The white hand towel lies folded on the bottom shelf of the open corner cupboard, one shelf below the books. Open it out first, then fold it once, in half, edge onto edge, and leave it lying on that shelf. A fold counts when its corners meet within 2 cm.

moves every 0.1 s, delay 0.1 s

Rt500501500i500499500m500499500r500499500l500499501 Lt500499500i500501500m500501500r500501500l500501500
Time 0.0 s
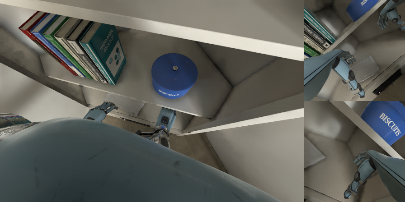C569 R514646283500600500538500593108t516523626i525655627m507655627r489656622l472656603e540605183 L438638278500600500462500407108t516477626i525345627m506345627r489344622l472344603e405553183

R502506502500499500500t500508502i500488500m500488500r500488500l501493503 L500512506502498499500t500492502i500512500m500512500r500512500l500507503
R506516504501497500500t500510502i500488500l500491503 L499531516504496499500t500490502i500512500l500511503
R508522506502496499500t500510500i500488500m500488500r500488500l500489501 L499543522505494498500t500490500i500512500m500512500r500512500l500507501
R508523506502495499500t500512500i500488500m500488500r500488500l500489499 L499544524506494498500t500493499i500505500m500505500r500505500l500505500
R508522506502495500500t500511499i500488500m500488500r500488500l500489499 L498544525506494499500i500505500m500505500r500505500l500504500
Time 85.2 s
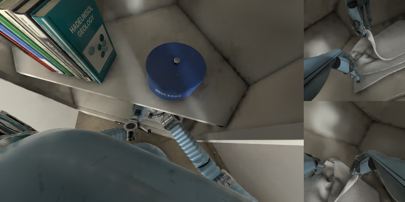C569 R517658314485599505519498598000t516588623i525593626m507601627r489593622l472596607e560606211 L485675301499600500481500402045t517441627i525380627m507380627r489379622l472376606e411598243

L501502505
hold
Lm500499500
Lt499496499i500504500m500505500r500505500l500505500
Li500505500
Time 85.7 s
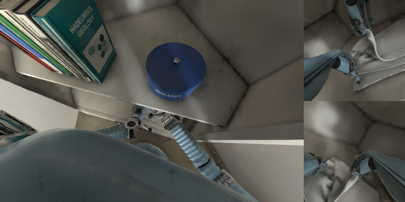C569 R517658314485599505519498598000t516588623i525593626m507601627r489593622l472596607e560606212 L485675303499600500481500402047t517442627i525378627m507379627r489378622l472375606e412598244

Lt499500500i500501500m499500500r500506500l501506500
Lt500496500i500504500m500502500r500506500l501506500
Lt500495499i500505500m500505500r500505500l500505500
Lt500496499m500505500
Lt500498499i500505500m500505500
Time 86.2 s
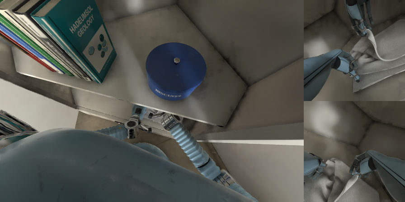C569 R517658314485599505519498598000t516588623i525593626m507601627r489593622l472596607e560606211 L485675303499600500481500402033t516435627i525385627m507385627r489387622l472385606e412598244

Lt500498500i500502500m500501500r500503500l500503500
Lt500494499i500504500m500502500r500504500l500504500
Lt501490499i500506500m500503500
Lt501488498i499508499m500504499r500502500l500502500
Lt501483496i499512498m500508498r500503500l500503500
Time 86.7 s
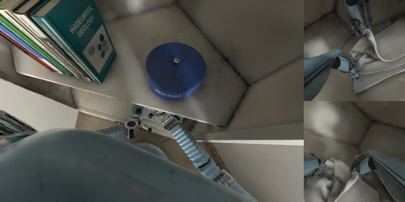C569 R517658314485599505519498598000t516588623i525593626m507601627r489593622l472596607e560606211 L485675303499600500481500402020t517426626i525391627m506389627r489391623l472389606e412598244

Lt501482495i499512497m500508498r500503500
Lt501488493i499509498m500507499r500503500l500503500
Lt501492493i499508499m500505500r500503500l500503500
Lt501488493i499512498m500508499r500507500l501507500
Lt502488495i499511499
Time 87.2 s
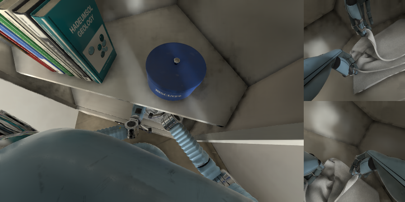C569 R517658314485599505519498598000t516588623i525593626m507601627r489593622l472596607e560606211 L485675303499600500481500402000t516414622i524400625m507398625r489397623l472394606e412598244

hold
L500499500i499511498
L498495500r500501500
L496491499t502488494m499506498
L494489499l500501500
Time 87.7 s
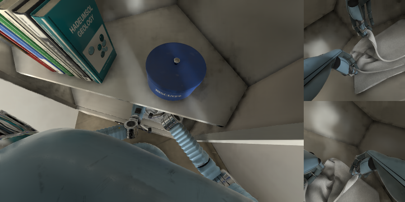C569 R517658314485599505519498598000t516588623i525593626m507601627r489593622l472596607e560606211 L484673303499600499482499402000t517413623i524400626m507398626r489401623l473398606e410598244

L493488498501499500500
L491487497502499500500
L489487496503498500500m500506499
L487487495503498499500e489491493
L488487495503498499500e489491494
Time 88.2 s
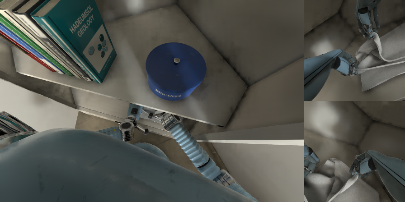C569 R517658314485599505519498598000t516588623i525593626m507601627r489593622l472596607e560606211 L480667301500600503484502401000t517413623i525400626m506399626r489401623l473399606e406595241

L493492497
hold
L499500500
hold
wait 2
R505493489503496498500 L485492504507496499500
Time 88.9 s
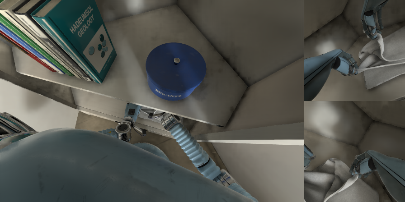C569 R517658314485599505519498598000t516588623i525593626m507601627r489593622l472596607e560606212 L477664300500600505485505401000t517413623i525400626m506399627r489401623l473399606e403593239

R510487478507493496500 L469484508514492497500
R512485473508492495500 L463482509516491497500e487486483
R512486474508492494500 L463483510516490497500e489488487
R512485474508492494500 L463483511516490497500
R512485473508491494500 L463482510516490497500
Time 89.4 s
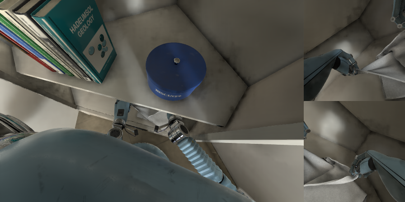C569 R524650301493598517504483598000t516588623i525593626m507601627r489593622l472596607e571601196 L459655307503595532502532405000t516413623i525400626m506399627r489401623l473399606e397586231

R513486473508491494500 L463482510516490497500
R513486474508492494500e518481470 L464483510516491497500
R513486474508492494500e515479470 L464484511516491497500
R512487475508492495500e511480470 L467485511515491497500
R508492485505495497500e505487480 L480490506509494498500
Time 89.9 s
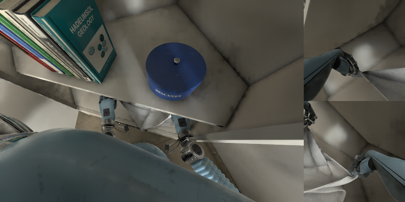C569 R530642288500595531486469594000t516588623i525593626m507601627r489593622l472596607e579590179 L440645314502581558520557420000t516413623i525400627m506399627r489401623l473399606e395583228

R503498495e501496493 L493497502
Re500500499 L499500500501499500500
L500500500
hold
hold
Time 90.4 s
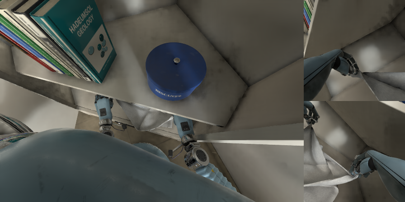C569 R531641286500595532484468593000t516588623i525593626m507601627r489593622l472596607e579589177 L438644315501579561523559423000t516413623i525400627m506399627r489401623l473399606e396583228

hold
hold
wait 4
R500494492506498501500 L494494493501498504500
R499486485512496504500 L489488487502497508500
R498486483512496504500 L488487485502496509500
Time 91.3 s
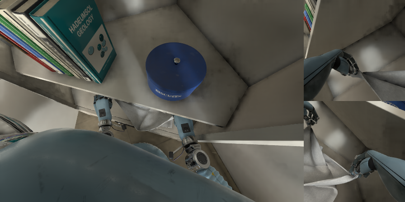C569 R531639284498592538483462591000t516588623i525593626m507601627r489593622l472596607e577589173 L436642313497579561521561423000t516413623i525400627m506399627r489401623l473399606e395583227

R501494484508497502500 L490490489502497507500
R504500482505498501500e386500475 L492492492502498505500
R504498483505499501500e433495492 L492493493502498505500
R502496488506498502500e473495496 L494493492501498505500
R501494488507497502500e488496497 L492492491501497506500
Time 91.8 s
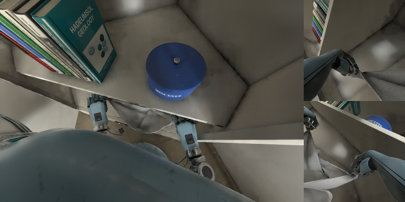C569 R531635276491585552479448583000t516588623i525593626m507601628r489593622l472596607e531588156 L430637307484575564517566426000t516413623i525400627m506399627r489401623l473399606e394579221

R501490482511496504500e493494494 L488488486503496509500e497493493
R501487475515495505500e499493492 L484484482504496511500
R502484473516495505500e507493492 L482482480503495513500
R502483474516495504500r500499500e514493491 L483479481503495514500
R503480475515495503500e513493492 L486477481504496514500
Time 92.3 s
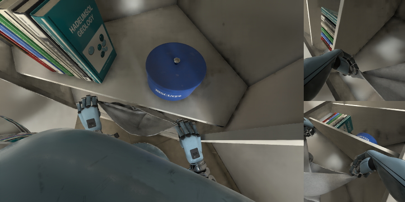C569 R531628265482570569478429566000t516589623i525594626m507601628r489593622l472596607e530584153 L422628299465568565509572431000t516413623i525400627m506399627r489401623l473399606e393575217

R503477478513497503500e506492492 L488475482504496515500
R502472482510499502500e498489490 L491472484504496516500
R502470485508500500500e494486488 L495470487503497517500
R502467487507501499500e493484488 L497468489503498517500
R502465488507501499500e492484489 L499466490503498517500
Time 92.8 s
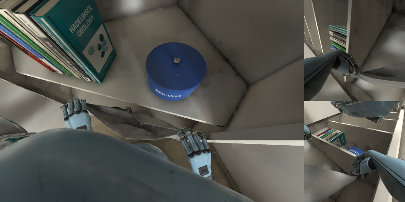C569 R533610255479553582477416549000t516589623i525594626m507601628r489592622l472596607e530576146 L415610290442548566489576436000t516413623i525400627m506399627r489401623l473399606e390565209

R502465490508501499500 L500466491503497516500
R502465492509500500500 L499466492504497514500
R502464493510499501500 L499465494505497513500
R502464494511497502500 L500464497506496512500
R502464496513496502500 L500464498507495511500
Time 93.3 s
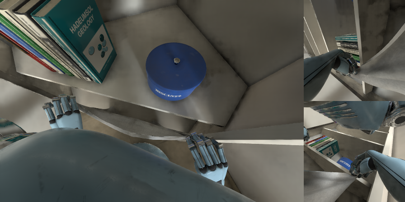C569 R534590251478539590477409534000t516589623i525594626m507601628r489592622l472596607e529571142 L415590286428526565473576440000t516413623i525400627m506399627r489401623l473399606e389557204

R502463497514495502500 L500463499507495511500
R502463498514495503500 L500463499506496511500
R502467498513496503500 L501466499506496509500
R501480499 L500480499504498505500
R500494500502499500500 L500494500502499502500
